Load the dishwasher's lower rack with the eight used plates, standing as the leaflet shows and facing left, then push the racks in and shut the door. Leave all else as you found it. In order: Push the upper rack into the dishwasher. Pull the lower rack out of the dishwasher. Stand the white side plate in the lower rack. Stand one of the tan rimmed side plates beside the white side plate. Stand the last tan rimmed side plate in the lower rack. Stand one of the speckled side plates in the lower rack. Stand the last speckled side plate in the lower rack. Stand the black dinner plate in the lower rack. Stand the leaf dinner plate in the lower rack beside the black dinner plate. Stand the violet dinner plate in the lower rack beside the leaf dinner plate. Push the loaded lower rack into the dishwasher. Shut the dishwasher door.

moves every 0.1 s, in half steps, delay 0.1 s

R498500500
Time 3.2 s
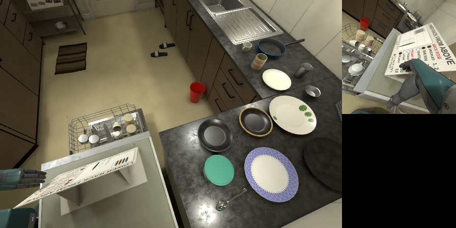C561 R347687272500600501598500519096t515488623i521606624m504606625r487607622l472604602e335682197

B499501499
B497505495
B493511490
B489518485
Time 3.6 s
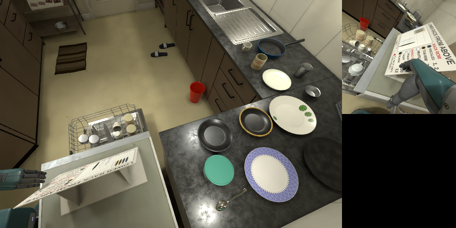C561 R347687272499600501598500518096t515488623i521606624m504606625r487607622l472604602e334682198

B485524480
B482529475
B480534470
B477539466
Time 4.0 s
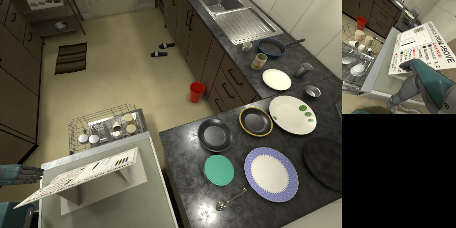C561 R342687277500600501599500512096t515488623i521606624m504606625r487607622l472604602e326682203

B475543462
B472547459
B470551456
B468555452
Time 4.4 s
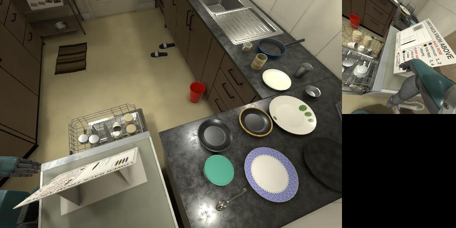C561 R336687286500600501600500501096t515488623i521606624m504606625r487607622l472604602e312682213

B467558449
B466561448
B465563446
B463564445
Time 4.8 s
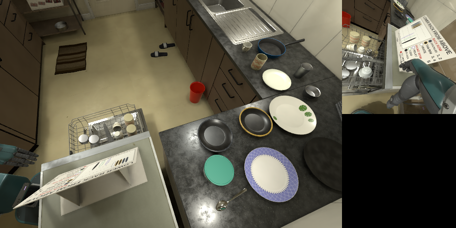C561 R329687298500600501599500486096t515488623i521606624m504606625r487607622l472604602e295682230

B463565444
B463565444
B463565443
B463564444
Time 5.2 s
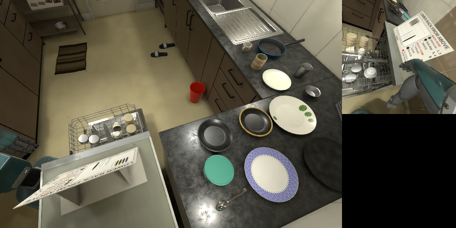C561 R324687313500600501595500469096t515488623i521606624m504606625r487607622l472604602e279682251

B464563446
B465561447
B467559449
B468556451
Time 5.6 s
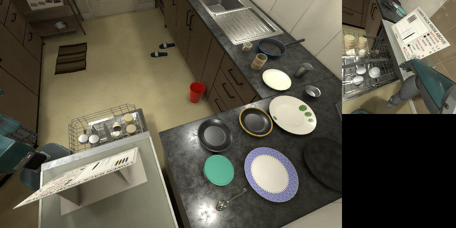C561 R321687328500600501589500455096t515488623i521606624m504606625r487607622l472604602e266682274

B470553454
B471549457
B474545461
B476540465
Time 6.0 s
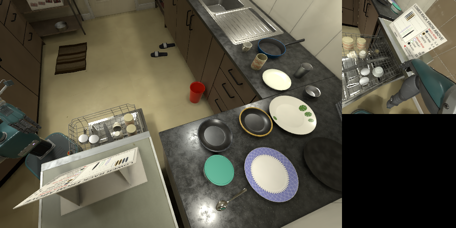C561 R320687341500600501582500443096t515488623i521606624m504606625r487607622l472604602e259682295

B479535470
B482530474
B485524478
B488519483
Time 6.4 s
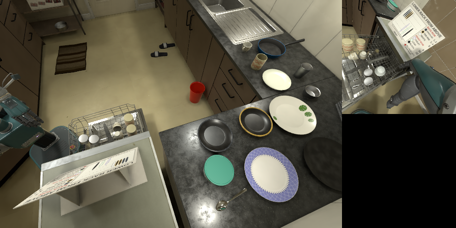C561 R321687350500600501577500436096t515488623i521606624m504606625r487607622l472604602e256682310

B491513488
B495508493
B497503498
B494504500
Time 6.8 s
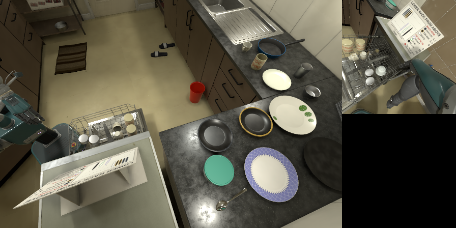C561 R321687353500600501575500434096t515488623i521606624m504606625r487607622l472604602e255682317

B485508501
B475515500
B467520500
B460524500
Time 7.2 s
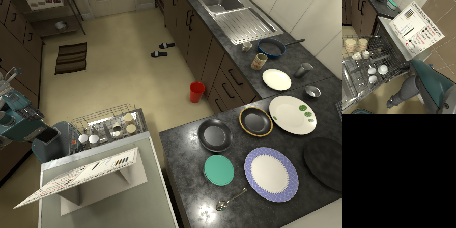C561 R318687360500600501575500434096t515488623i521606624m504606625r487607622l472604602e253682323

R500500502 B453527500
B448531500
B444533500
B442535501
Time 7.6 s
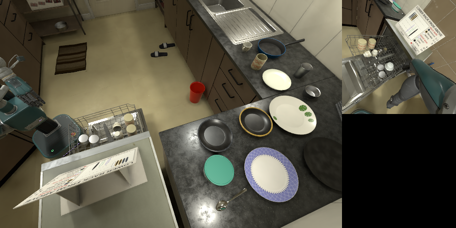C561 R311687383500600501575500434096t515488623i521606624m504606625r487607622l472604602e246682344

B440535501
B440536501
B441535500
B445533500
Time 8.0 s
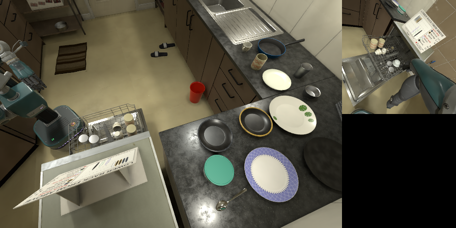C561 R302687411500600501575500434096t515488623i521606624m504606625r487607622l472604602e237682372

B449530500
B454527501
B460523501
B467519500
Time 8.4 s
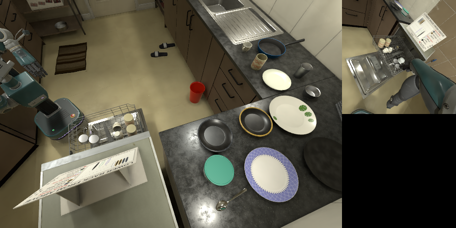C561 R295687435500600501575500434096t515488623i521606624m504606625r487607622l472604602e229682396

B476514500
B485509500
B493504500
B499503499
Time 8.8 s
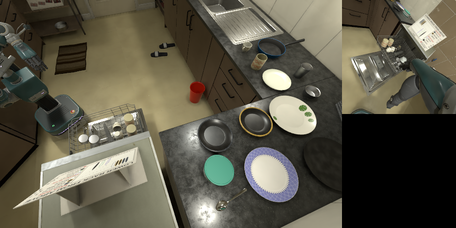C561 R291687445500600500575500434096t515488623i521606624m504606625r487607622l472604602e225682408

B501505498
B502510497
B502515495
B502520493
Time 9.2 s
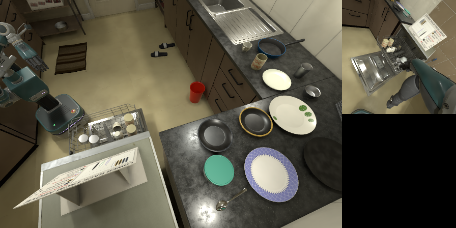C561 R294687446500600501575500434096t515488623i521606624m504606625r487607622l472604602e227682411

B503524492
B503528491
B504532489
B505536487
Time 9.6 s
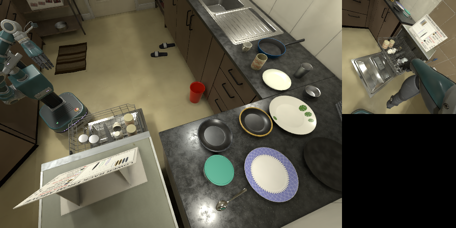C561 R301687450500600501573500432096t515488623i521606624m504606625r487607622l472604602e232682415

B506539486
B506543485
B507547483
B507550482
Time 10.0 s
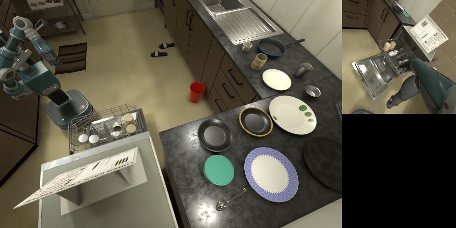C561 R313687457500600501570500429096t515488623i521606624m504606625r487607622l472604602e243682425

B508553481
B508556480
B509560479
B509563478
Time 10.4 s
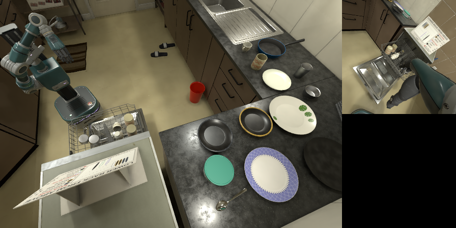C561 R331687465500600501566500425096t515488623i521606624m504606625r487607622l472604602e258682437

B510565477
B510567476
B511569476
B511571475
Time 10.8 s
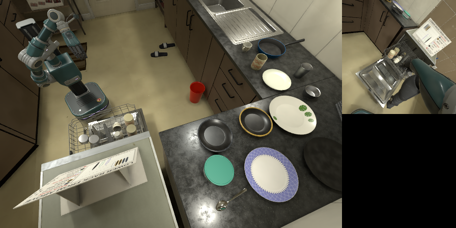C561 R353687474500600501561500421096t515488623i521606624m504606625r487607622l472604602e278682450

B511572474
B511574474
B511575474
B512576473
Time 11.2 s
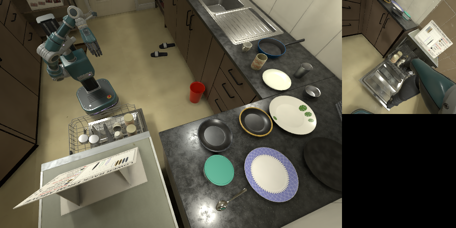C561 R378687482500600501555500416096t515488623i521606624m504606625r487607622l472604602e301682464

B512576473
B512577473
B512577473
B512577472
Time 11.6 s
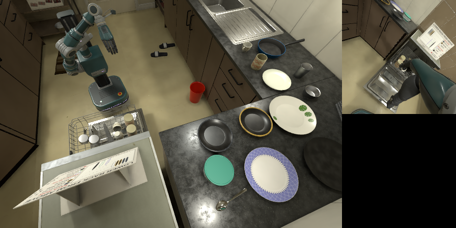C561 R404687488500600501548500412096t515488623i521606624m504606625r487607622l472604602e326682476

B512576473
B511575473
B511574474
B511574474
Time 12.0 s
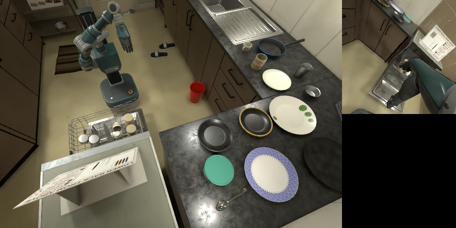C561 R431687492500600501540500409096t515488623i521606624m504606625r487607622l472604602e353682487

B511573475
B511571475
B511568475
B510566476
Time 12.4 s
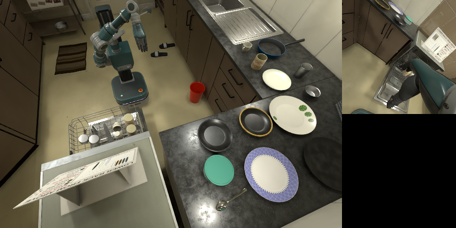C561 R457687494500600500534500406096t515488623i521606624m504606625r487607622l472604602e378682494

B509564477
B509562479
B509559480
B508556480
